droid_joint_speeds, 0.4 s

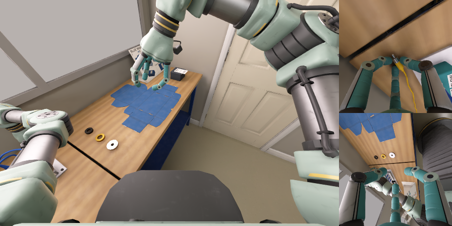R joints 112 14 -78 90 -94 99 35, 440 79 379, -3 42 -91, -96 -26 -9, 45, tips 0 -30 146, 27 16 146, -26 15 147. L joints 71 26 87 56 75 109 125, 410 675 15, -1 0 -100, -47 -88 0, 18, tips 0 20 147, 15 -9 147, -13 -8 147. Torso joints 391. Base. Head 0 46. Camera 106 2 577, 69 0 -72, 0 -100 0

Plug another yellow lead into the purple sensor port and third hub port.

[0.00, 0.01, 0.00, 0.00, 0.00, 0.00, 0.00, 0.68, 0.000, 0.000, 0.000, 0.000, 0.000, 0.000, 0.000, 0.000, 0.000, 0.05, -0.01, -0.01, 0.06, -0.07, 0.05, -0.07, 0.91, 0.000, 0.000, 0.000, 0.000, 0.000, 0.000, 0.012, 0.006, -0.001, 0.000, 0.000, 0.000, 0.000, 0.00, 0.00]
